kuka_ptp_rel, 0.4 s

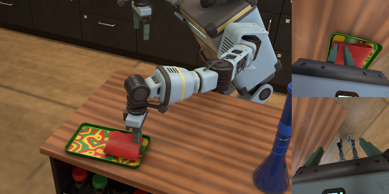R joints 151 7 -87 80 -62 101 -103, 459 20 206, 0 0 -100, 0 -100 0, 110. L joints -49 137 83 45 -84 95 146, 638 477 31, -2 -2 -100, 59 81 -2, 19. Torso joints 343. Camera 965 1404 891, -29 -76 -57, -94 35 1

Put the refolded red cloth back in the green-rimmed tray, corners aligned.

L: PTP_REL {A1 0.32, A2 -0.54, A3 -0.51, A4 1.52, A5 -0.98, A6 -1.04, A7 0.84}
L: GRIP(12.9)
